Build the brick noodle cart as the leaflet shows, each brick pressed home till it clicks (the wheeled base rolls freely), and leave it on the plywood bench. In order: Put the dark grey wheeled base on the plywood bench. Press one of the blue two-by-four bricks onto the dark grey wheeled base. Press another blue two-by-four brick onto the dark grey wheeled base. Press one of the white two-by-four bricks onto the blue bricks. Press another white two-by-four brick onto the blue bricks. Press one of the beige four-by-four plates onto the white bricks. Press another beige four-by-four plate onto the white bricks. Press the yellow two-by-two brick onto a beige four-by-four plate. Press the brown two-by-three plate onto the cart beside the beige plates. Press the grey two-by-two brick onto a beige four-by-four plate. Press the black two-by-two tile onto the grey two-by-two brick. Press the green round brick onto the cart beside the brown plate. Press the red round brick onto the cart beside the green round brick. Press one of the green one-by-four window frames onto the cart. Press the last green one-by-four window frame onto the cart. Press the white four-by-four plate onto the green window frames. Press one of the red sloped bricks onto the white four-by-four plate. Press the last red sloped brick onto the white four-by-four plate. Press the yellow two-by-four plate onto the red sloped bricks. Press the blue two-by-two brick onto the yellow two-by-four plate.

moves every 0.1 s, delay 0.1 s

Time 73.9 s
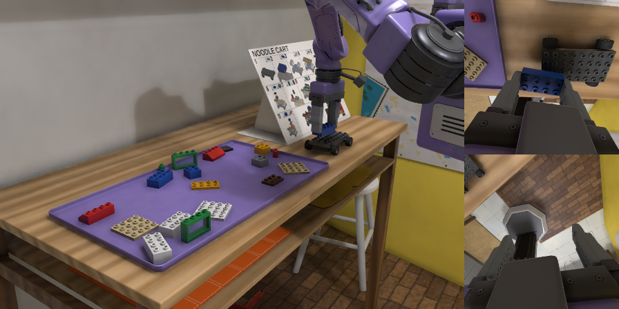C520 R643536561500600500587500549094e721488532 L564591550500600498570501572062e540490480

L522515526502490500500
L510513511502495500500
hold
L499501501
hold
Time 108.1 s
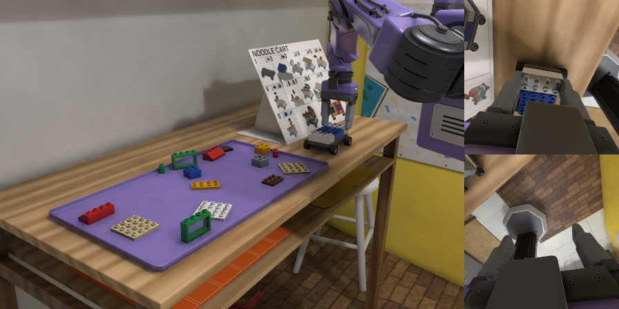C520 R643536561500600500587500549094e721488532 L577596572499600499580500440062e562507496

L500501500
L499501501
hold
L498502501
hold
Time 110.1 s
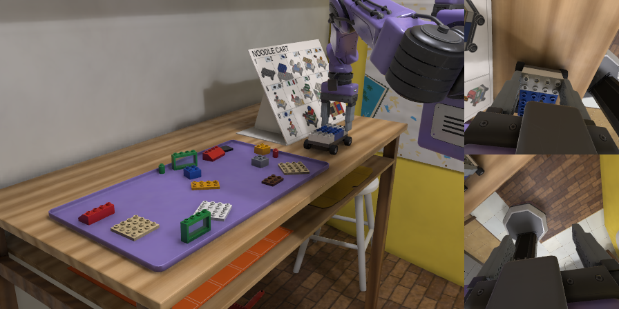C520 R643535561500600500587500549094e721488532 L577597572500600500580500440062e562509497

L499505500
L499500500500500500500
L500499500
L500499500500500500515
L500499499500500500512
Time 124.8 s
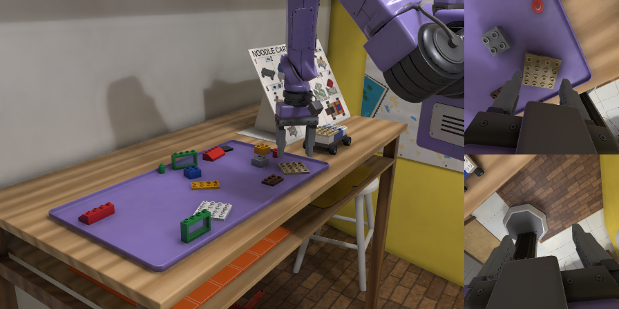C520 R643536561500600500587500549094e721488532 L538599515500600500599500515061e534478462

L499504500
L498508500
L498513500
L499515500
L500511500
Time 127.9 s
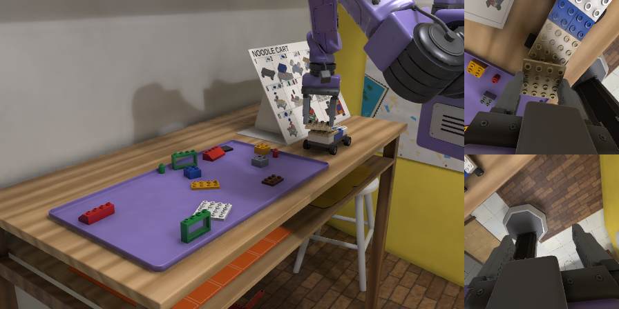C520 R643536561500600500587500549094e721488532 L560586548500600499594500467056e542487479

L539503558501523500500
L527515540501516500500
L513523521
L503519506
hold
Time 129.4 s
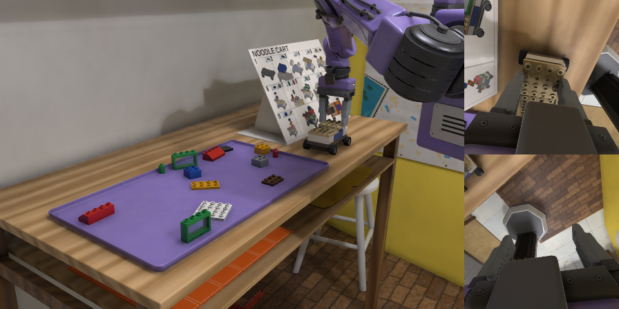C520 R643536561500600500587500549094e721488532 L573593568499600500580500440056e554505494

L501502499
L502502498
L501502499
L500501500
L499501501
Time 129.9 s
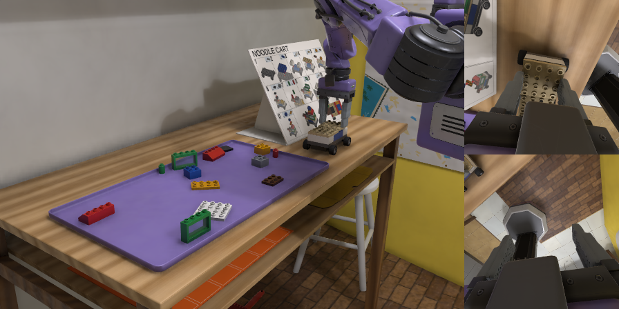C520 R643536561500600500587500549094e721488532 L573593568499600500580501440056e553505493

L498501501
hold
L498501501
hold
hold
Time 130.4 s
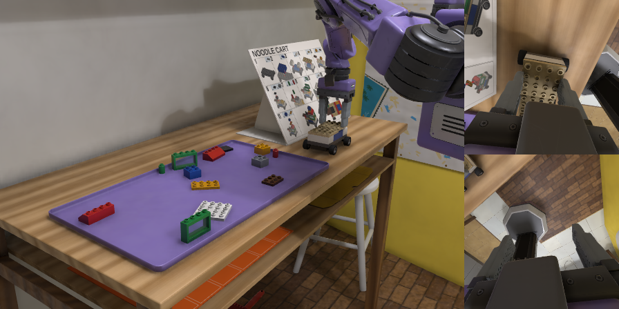C520 R643536561500600500587500549094e721488532 L573593568499600500580500440056e553505494

L499504501
L500506500500500500500
L499510500
L499513500499500499500
L499516500
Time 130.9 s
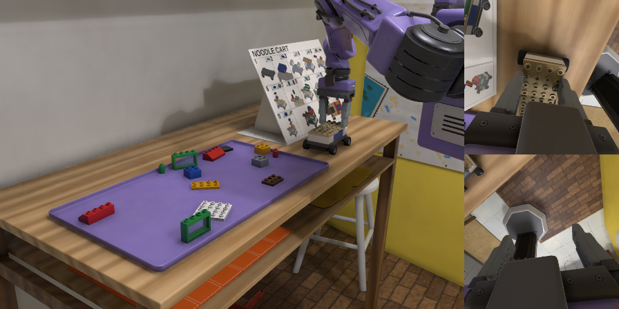C520 R643535561500600500587500549094e721488532 L573593568499600500580501440056e553505494

L499518500
L498519500498500500500
L498521500
L498522500
L498523500
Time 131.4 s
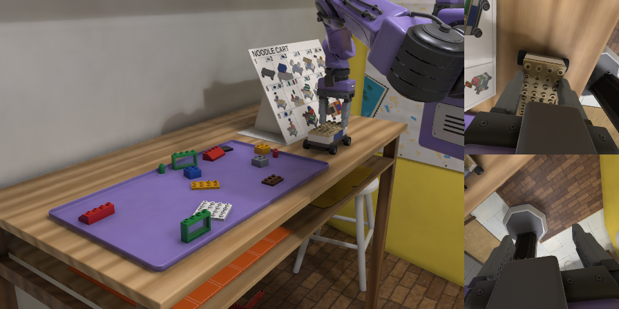C520 R643535560500600500587500549094e721488533 L573594568500600500580500440057e554506494

hold
hold
hold
hold
L498509500499500500500
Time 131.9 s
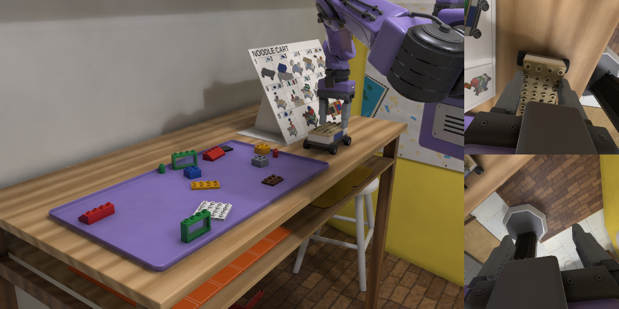C520 R643535560500600500587500549094e721488532 L574594569500600500580500440057e554507494

L498501500500500500500
L498499501
L498499500500500500514
L499499500500500501511
hold
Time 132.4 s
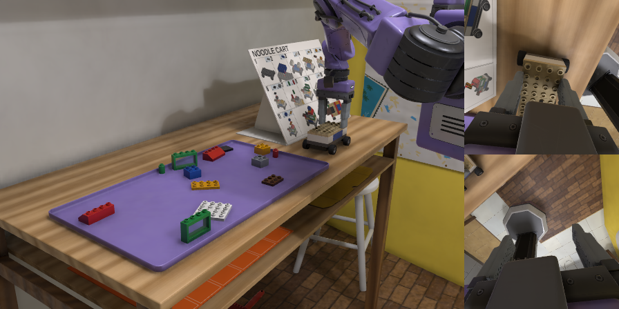C520 R643536562500600500587500549094e721488532 L573594569500600500580500440070e553505494

hold
L500498500
L498488499
L492478496500501500500
L473479488500502500500
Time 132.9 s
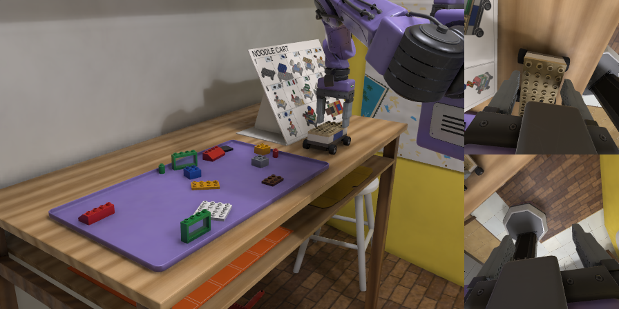C520 R643536561500600500587500549094e721488532 L573593569499600500580500440067e554504493

L453488479500504500500
L439498473500505499500e456488474
L434504470500506499476e455493472
L434508469499506500500e458498472
L435510469499505501500e462501472
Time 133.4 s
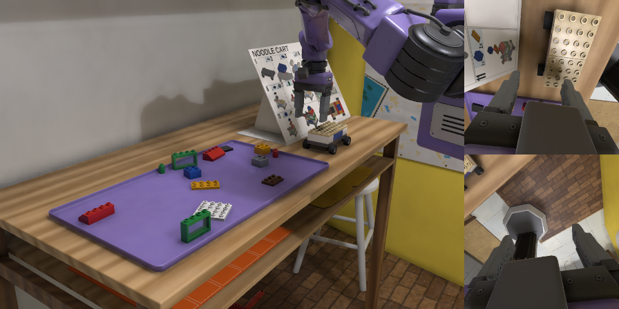C520 R643536561500600500587500549094e721488532 L552588560500600500576500435059e539497484

L436511469499505501500
L439512471500505500500
L453516479500504500500
L470519487
L486515494
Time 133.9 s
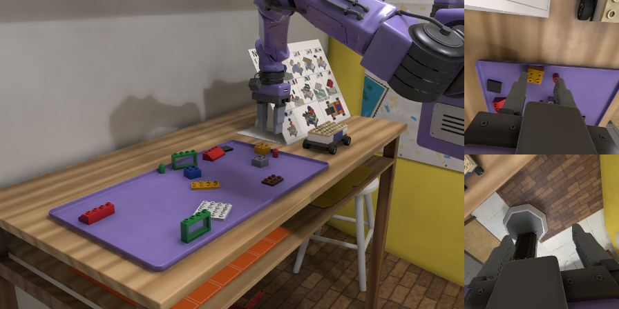C520 R643536561500600500587500549094e721488532 L524593547500600500571500429043e523499472

hold
hold
L501499500500501500500
hold
L500500500500500500500
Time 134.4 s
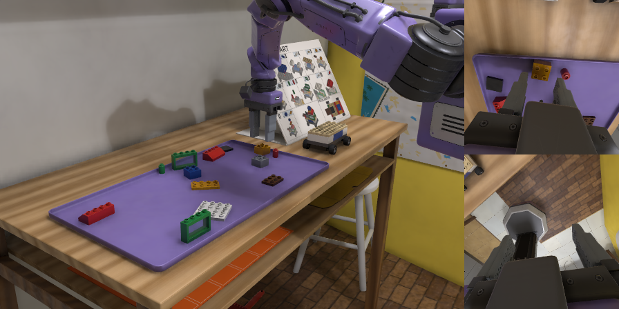C520 R643536561500600500587500549094e721488532 L520597545500600500570500428043e522501471

L500502501
L500508502500501500500
L501515504500502500500
L501520503
L501520502
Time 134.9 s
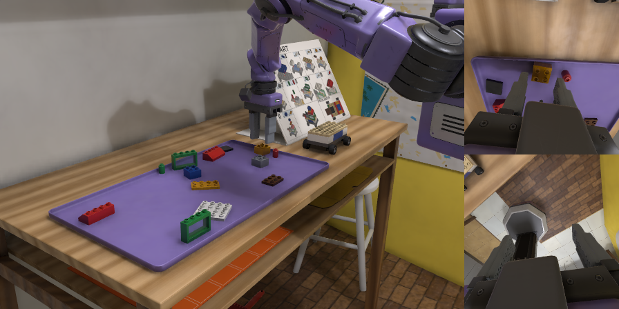C520 R643536561500600500587500549094e721488532 L520598546500600500569500428043e522503473

L500515501
L500508500
L500504500
L500502500500500500460
L500500500500500500460
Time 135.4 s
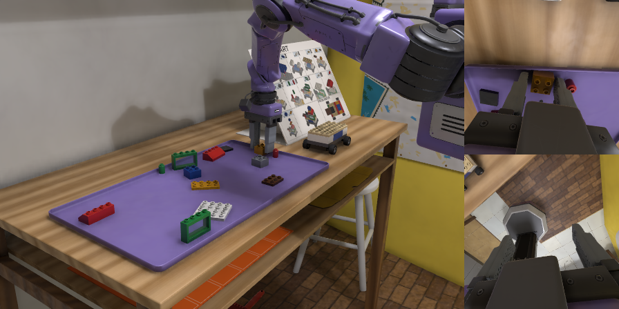C520 R643536561500600500587500549094e721488532 L521605546500600500569500427043e522506475

L500500500500500500460
L500499500500500500490
L500498500500500500490
L500486500500500500490e498495495
L503472502500503500500
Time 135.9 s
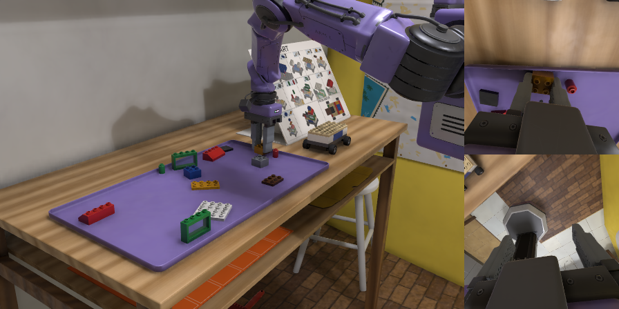C520 R643536561500600500587500549094e721488532 L520605547500600500569500427031e522506475

L518460508500516500500
L536457515500531500500
L555467523500544500500
L565479529500550500500
L570487533500553500500e525512529
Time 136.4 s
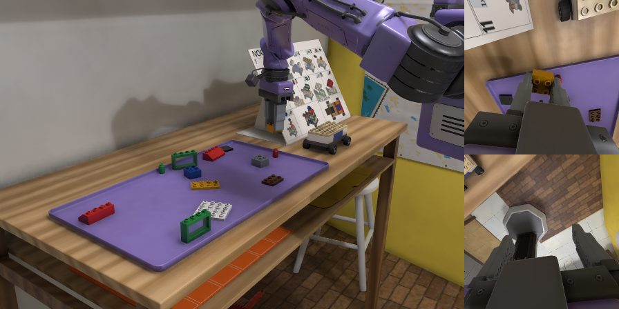C520 R643535561500600500587500549094e721488532 L532590551499600500541501409030e525500475

L572489534500553500500e530516532
L573490533500553500500e535518532
L570495531500551500500e539521531
L553506523501538500500
L532517514501523499500
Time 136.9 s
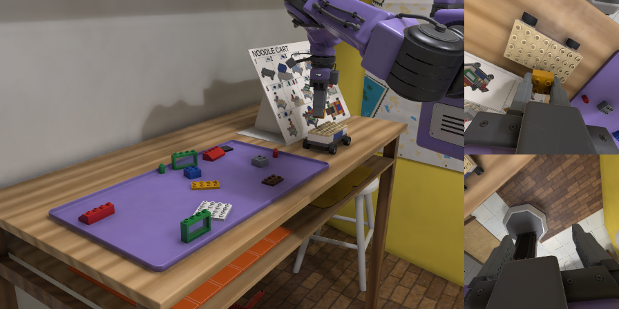C520 R643536561500600500587500549094e721488532 L565585566499600499458499409030e541507489

L513516506
hold
L499502500501500500500
hold
hold
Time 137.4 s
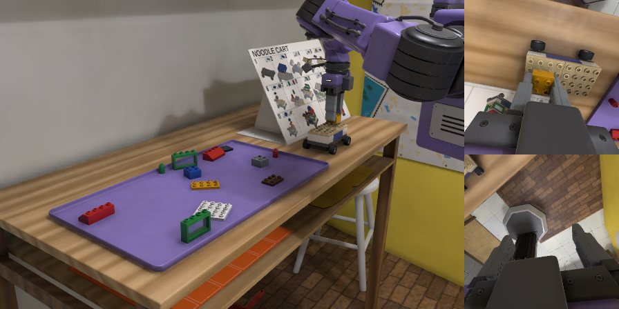C520 R643536561500600500587500549094e721488532 L573589569500600500440500420030e546512493

hold
L498503499
L498506498500501500500
L499506498
L500504499
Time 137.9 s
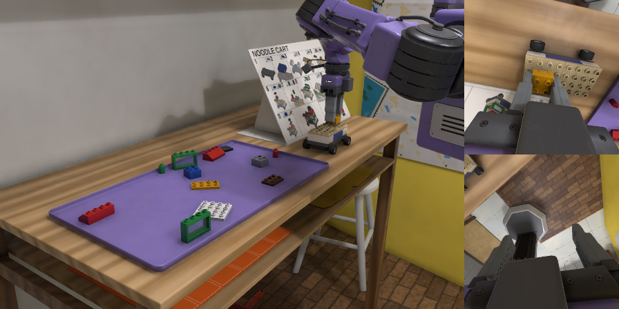C520 R643536561500600500587500549094e721488532 L573590569500600501440500420030e545513493

L501502499
L501502499
hold
L499502500
L499501501
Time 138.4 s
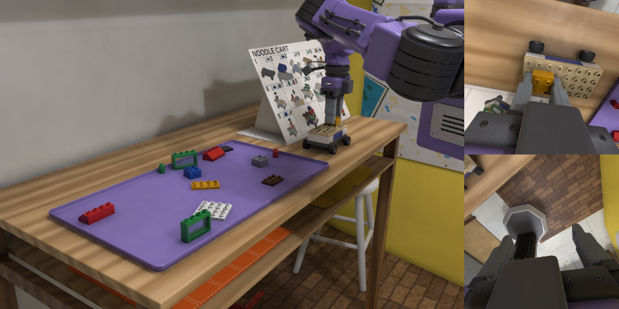C520 R643536561500600500587500549094e721488532 L573592569500600501439500420030e545513493

L498501501
hold
hold
hold
hold
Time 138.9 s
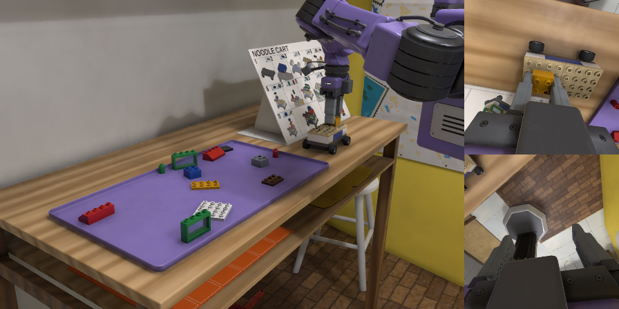C520 R643536561500600500587500549094e721488532 L573592569500600500439500420030e545513493

hold
L499503501
L500504500
L499507500499500500500
L499511500
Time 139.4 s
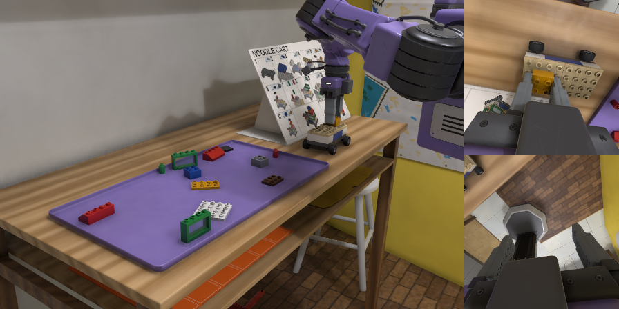C520 R643536561500600500587500549094e721488532 L573592569500600501439501420030e545513493

hold
hold
hold
hold
L499504501
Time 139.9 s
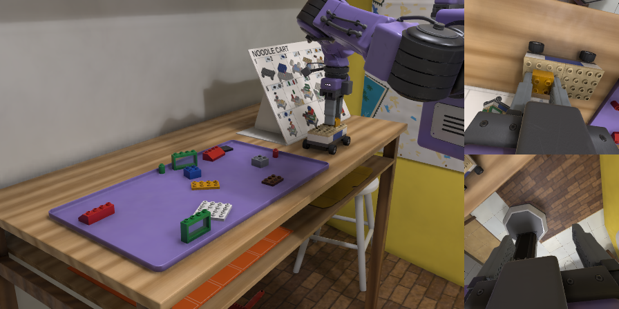C520 R643535561500600500587500549094e721488532 L573592569500600500440500420030e546514493

L499500501500500501500
L499499501
L499500500500500501514
L500500500500500500512
L501497499
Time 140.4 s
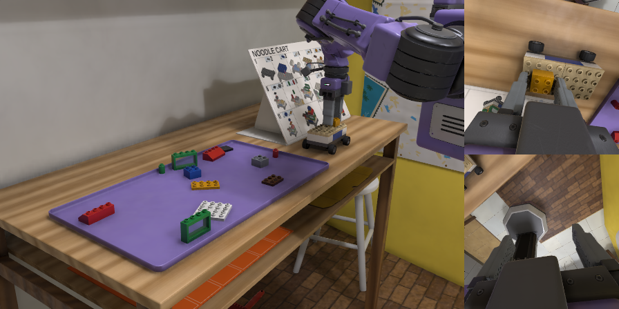C520 R643536561500600500587500549094e721488532 L572592569500600500440500420044e546514493

L499486498
L495475494
L484475477
L472484457e458472466
L463497442500500500500e448476456
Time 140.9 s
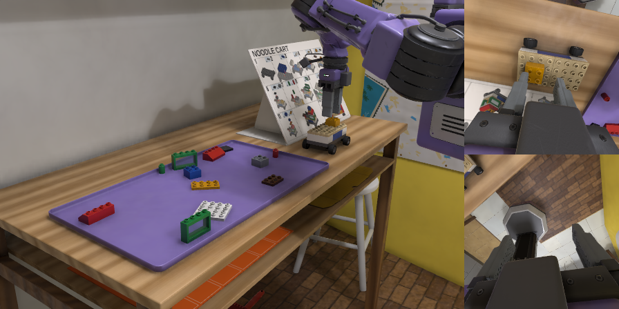C520 R643536562500600500587500549094e721488532 L569585564500600500440500420042e542508490

L459506436e448484451
L459511435e453489448
L459513435499500500503e457494445
L459512435e461498442
L458511435e465502438
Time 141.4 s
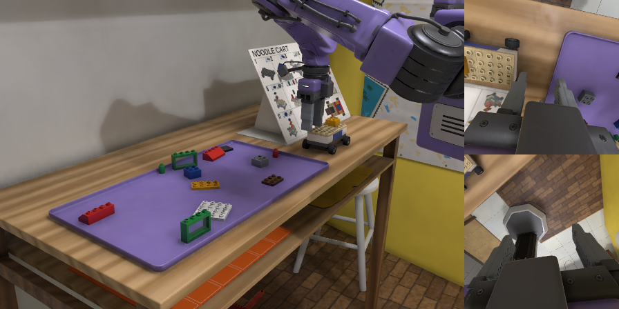C520 R643536561500600500587500549094e721488532 L550588535500600501440501420045e519500468

L457510434e469507434
L457511435e474513430
L458511435e479520426
L460513438e485527426
L470515451
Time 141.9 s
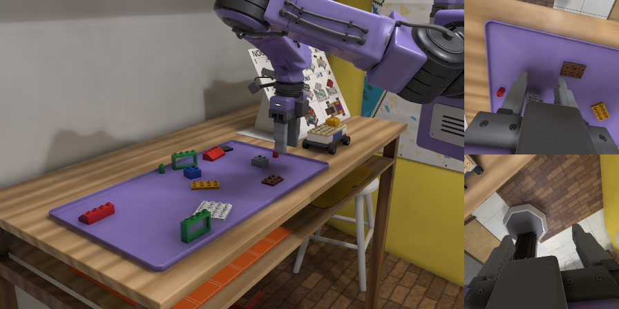C520 R643536561500600500587500549094e721488532 L530593506500600501439501420045e505505436

L480518467
L490514484
L496507494
hold
hold
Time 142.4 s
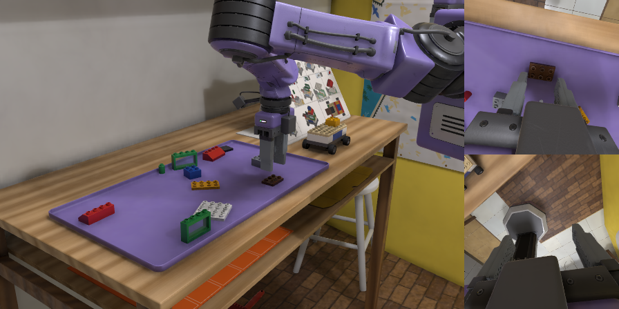C520 R643536561500600500587500549094e721488532 L523598495500600501439500420045e502513419

hold
L499504500
L499509501
L499515501
L500517500
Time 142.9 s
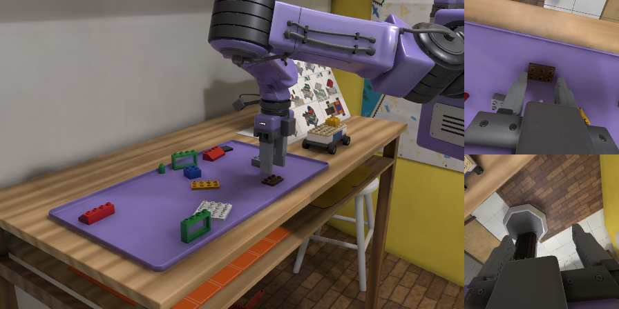C520 R643536561500600500587500549094e721488532 L523600495500600500440500420045e502513420

L500512499
hold
hold
hold
L501508501
L501514502
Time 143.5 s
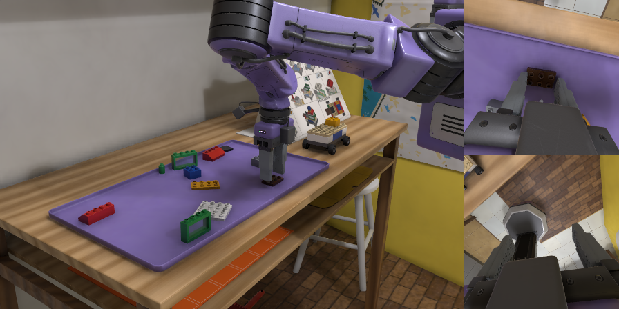C520 R643536561500600500587500549094e721488532 L523604494500600500439500420045e502514421

L501509502
L500499501
hold
L499501501
hold
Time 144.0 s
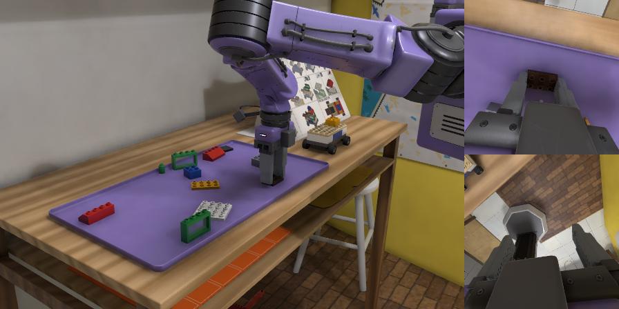C520 R643536561500600500587500549094e721488532 L523606495500600500439500420045e502514423

L500501500500500500460
L500501500500500500460
L500501500500500500490
L500501500500500500490
L500499500500500500490
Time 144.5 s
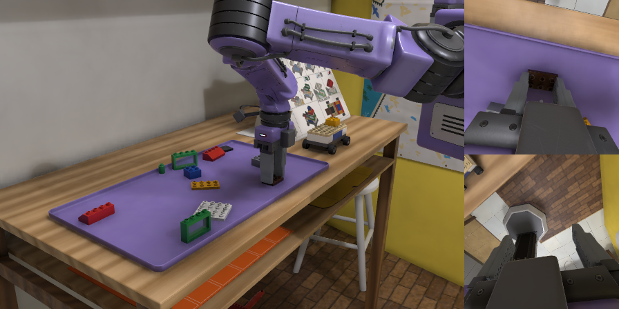C520 R643536561500600500587500549094e721488532 L523606495500600500439500420041e502514423

L501488502
L504475508
L515468527500499500500e504481524
L529470546e508474551
L539476560
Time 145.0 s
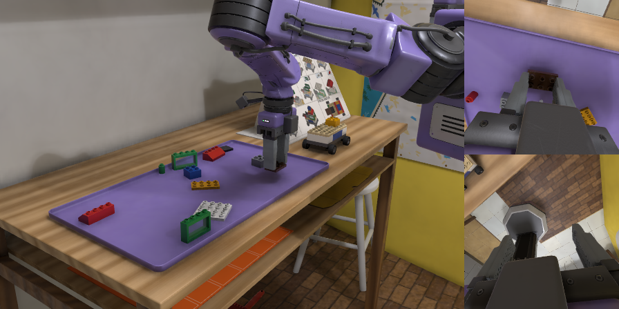C520 R643535561500600500587500549094e721488532 L526597501499600501440500420040e503510425

L543481565
L544482567
L544483567e531491566
L543483568e535498563
L541488565e537504557
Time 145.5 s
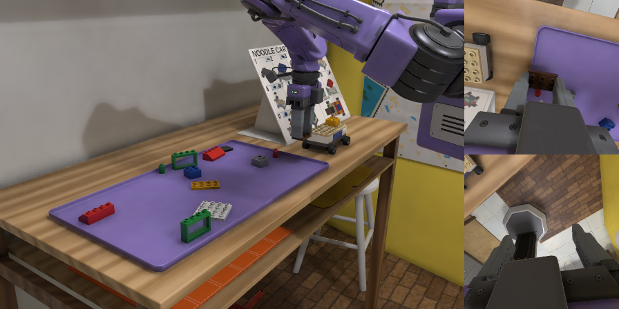C520 R643536561500600500587500549094e721488532 L546588531499600499440499420040e514500458

L532500549e530509543
L521512530
L510512512
L502507504
L499501500501499500500
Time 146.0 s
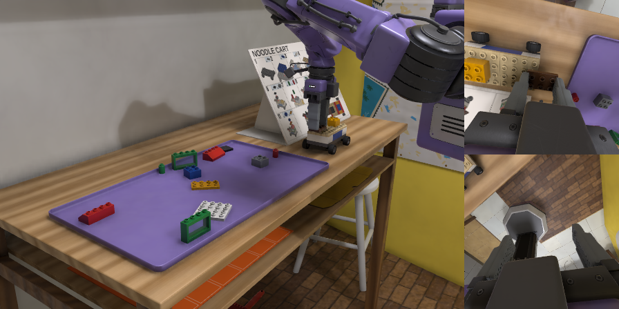C520 R643536561500600500587500549094e721488532 L558590548500600500440500420040e526503477

hold
L500500500
L500501500
L499504500
L498507500
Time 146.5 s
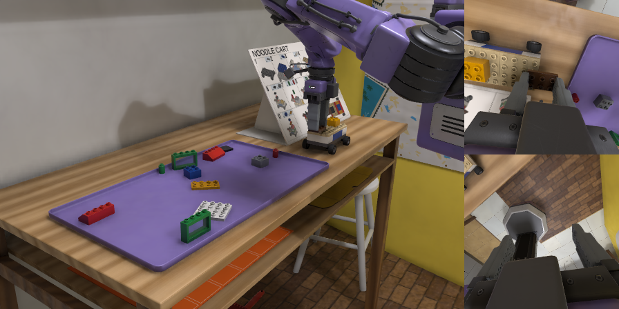C520 R643536561500600500587500549094e721488532 L558590548500600500441500419040e526503477

hold
L500503500
L501502499
L501501499
hold
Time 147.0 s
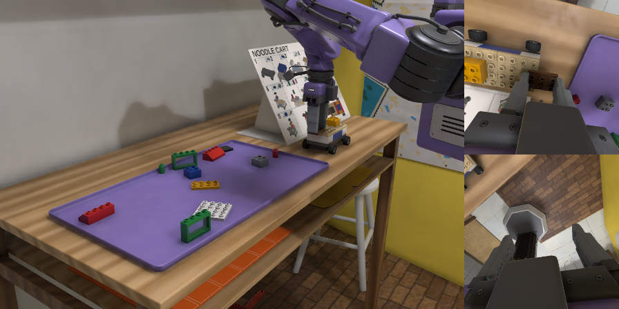C520 R643536561500600500587500549094e721488532 L557592548500600501441501419040e526504477

L499501500
hold
L498501501
hold
hold
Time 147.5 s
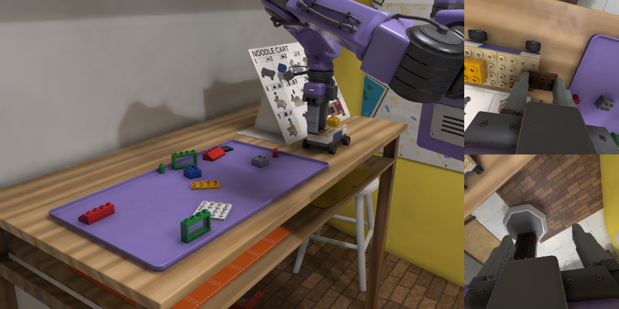C520 R643536561500600500587500549094e721488532 L557592548500600501441500419040e526504477

L499500500
hold
hold
hold
L500499500
